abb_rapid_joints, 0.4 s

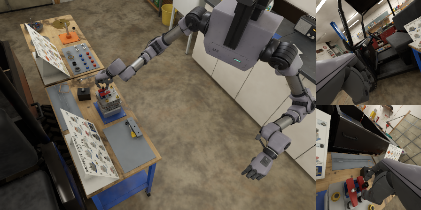R joints -3 38 95 2 -82 76, 414 -581 219, -1 0 -100, 32 -95 0, 13, tips 15 27 124, 22 66 126, 5 44 74, -11 40 66, -27 38 60. L joints -25 42 124 23 -36 24, 436 359 280, 32 -14 -94, -94 9 -34, 0, tips 21 -44 80, 20 -47 125, 5 -44 74, -11 -40 66, -27 -37 60. Torso joints 676. Base. Camera 1036 167 1256, -55 -30 -78, -57 81 9
T_ROB_R: MoveAbsJ [-3.0,37.9,94.8,2.1,-81.6,76.4], vmax, fine, tool0;
T_ROB_R: g_MoveTo 12.5;
T_ROB_R: Set_thumb [14.9,27.1,123.9];
T_ROB_R: Set_index [22.1,65.8,125.5];
T_ROB_R: Set_middle [5.0,43.6,73.8];
T_ROB_R: Set_ring [-11.3,39.8,66.1];
T_ROB_R: Set_little [-27.0,37.6,59.8];
T_ROB_L: MoveAbsJ [-24.6,41.9,123.8,23.0,-35.9,24.4], vmax, fine, tool0;
T_ROB_L: g_MoveTo 0.0;
T_ROB_L: Set_thumb [21.1,-44.3,80.3];
T_ROB_L: Set_index [20.4,-47.4,124.6];
T_ROB_L: Set_middle [5.0,-43.5,74.1];
T_ROB_L: Set_ring [-11.3,-40.2,66.1];
T_ROB_L: Set_little [-26.9,-37.2,59.9];
Set_torso [675.9];
Set_base [0.0,0.0,0.0];

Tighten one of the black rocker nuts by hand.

T_ROB_R: MoveAbsJ [-16.4,53.1,98.8,21.9,-54.0,53.9], vmax, fine, tool0;
T_ROB_R: g_MoveTo 12.6;
T_ROB_R: Set_thumb [14.8,27.2,123.9];
T_ROB_R: Set_index [22.5,65.3,124.9];
T_ROB_R: Set_middle [5.0,43.5,73.3];
T_ROB_R: Set_ring [-11.3,39.7,66.2];
T_ROB_R: Set_little [-27.1,37.9,60.0];
T_ROB_L: MoveAbsJ [-24.6,41.7,123.8,22.9,-36.0,24.3], vmax, fine, tool0;
T_ROB_L: Set_thumb [21.1,-44.8,80.7];
T_ROB_L: Set_index [20.5,-47.3,125.0];
T_ROB_L: Set_middle [5.0,-43.5,74.0];
T_ROB_L: Set_ring [-11.3,-40.2,66.0];
T_ROB_L: Set_little [-27.0,-37.2,59.8];
Set_base [0.2,-0.1,0.0];
